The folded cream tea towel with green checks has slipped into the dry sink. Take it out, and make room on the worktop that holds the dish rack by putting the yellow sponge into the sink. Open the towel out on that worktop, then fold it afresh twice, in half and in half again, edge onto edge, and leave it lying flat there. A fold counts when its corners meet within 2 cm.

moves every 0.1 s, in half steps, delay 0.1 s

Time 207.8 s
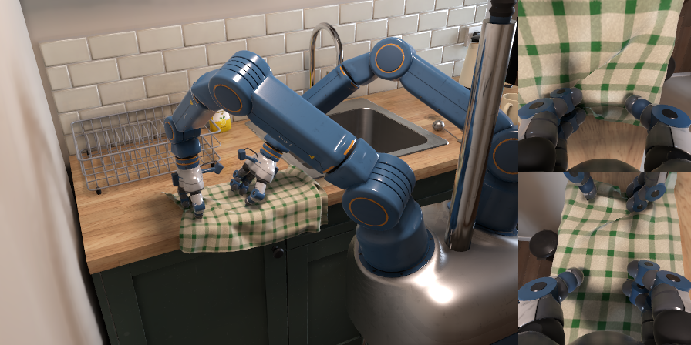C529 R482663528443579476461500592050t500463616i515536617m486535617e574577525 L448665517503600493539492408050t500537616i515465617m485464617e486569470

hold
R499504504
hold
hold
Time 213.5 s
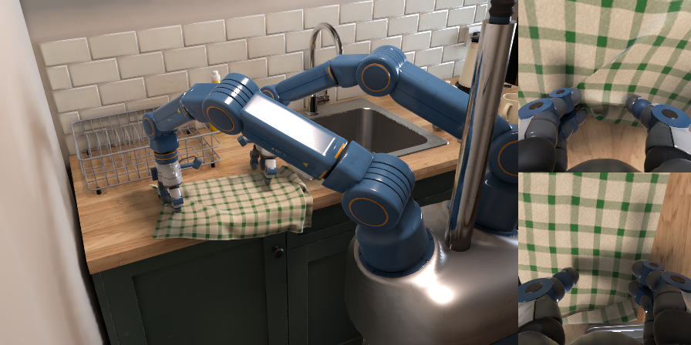C529 R495660553488599497475500597062t500457616i515541617m485542617e563583515 L433664524503600493539492408050t500537616i515464617m485464617e482581477

R497512514510506478500 Lm500500501
R498516508508504485500
R499520504
R500520502500500498500
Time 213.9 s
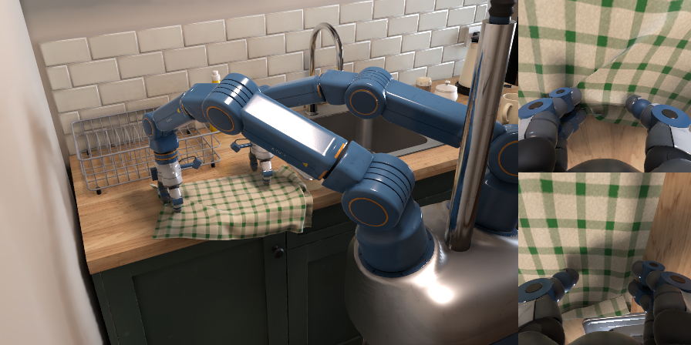C529 R494663555499600502478498598062t500457616i515542617m485542617e559592514 L433664524503600493539492408050t500537616i516464617m485464617e482581476

R500512500 Li499500500
R500506498
hold
R500502500
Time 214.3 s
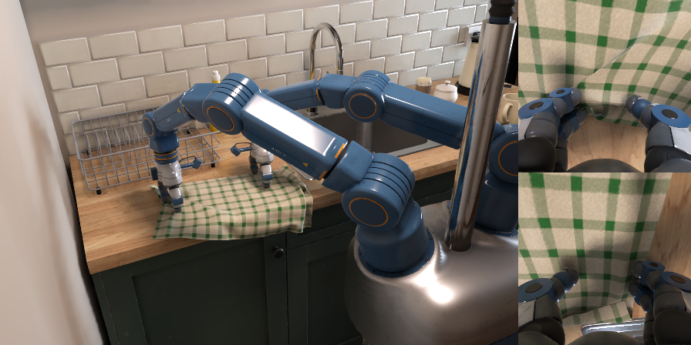C529 R494665555500600502478498598062t500457616i515542617m485542617e559594514 L433664524503600493539492408050t500537616i515464617m485464617e482581476

hold
Rt500502500i500498500m500498500
Rt500505500i500495500m500495500
Li500500501
Rt500505500i500495500m500495500
Rt500505500i500495500m500495500
